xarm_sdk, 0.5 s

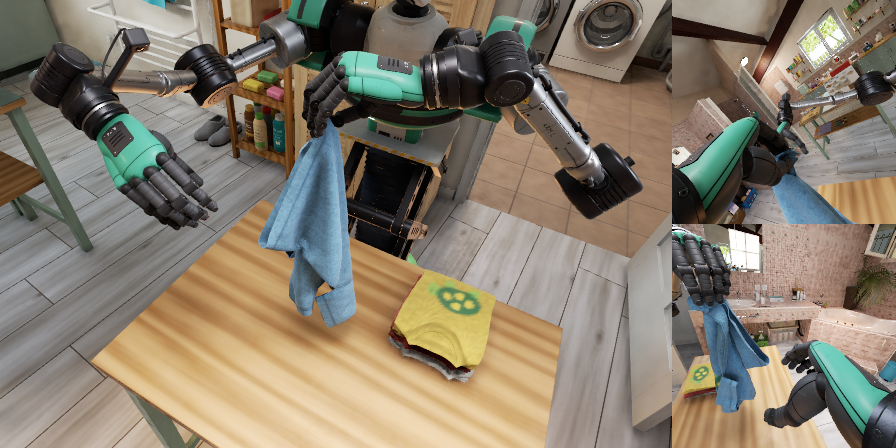R 607 -85 362, -34 49 -80, 60 77 22, 71, tips 15 3 124, 21 89 125, 4 90 125, -12 90 122, -28 89 109. L 497 44 463, 20 -54 -82, -28 77 -58, 0, tips 16 -42 123, 20 -58 126, 4 -56 126, -13 -50 122, -28 -51 109. Base. Camera 922 263 745, -65 -29 -70, -46 89 6
right.set_servo_cartesian([606.9, -85.3, 362.3, 164.8, -34.1, 150.9])
right.set_gripper_position(630)
right.move_thumb(15.3, 3.2, 124.5)
right.move_index(20.9, 89.1, 125.3)
right.move_middle(4.1, 89.6, 125.2)
right.move_ring(-12.3, 89.8, 121.6)
right.move_little(-27.8, 89.1, 109.0)
left.set_servo_cartesian([497.2, 44.1, 462.8, -144.8, -0.2, -159.9])
left.set_gripper_position(1)
left.move_thumb(15.8, -42.0, 122.8)
left.move_index(19.9, -58.3, 126.0)
left.move_middle(4.5, -56.0, 126.0)
left.move_ring(-13.0, -50.2, 122.1)
left.move_little(-28.0, -51.3, 109.0)
base.move(0.0, 0.0, 0.0)

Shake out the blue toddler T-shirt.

right.set_servo_cartesian([608.4, -65.0, 362.3, 164.7, -34.1, 150.9])
right.set_gripper_position(493)
right.move_thumb(15.3, 12.9, 124.5)
right.move_index(20.9, 80.8, 125.3)
right.move_middle(4.1, 83.1, 125.2)
right.move_ring(-12.3, 83.3, 121.6)
right.move_little(-27.9, 85.5, 108.9)
left.set_servo_cartesian([488.2, 39.8, 461.7, -144.9, -0.2, -165.1])
left.set_gripper_position(0)
left.move_thumb(17.9, -64.5, 112.4)
left.move_index(19.6, -40.4, 118.9)
left.move_middle(4.5, -47.5, 122.1)
left.move_ring(-12.6, -50.5, 121.3)
base.move(-0.1, -0.2, 0.0)
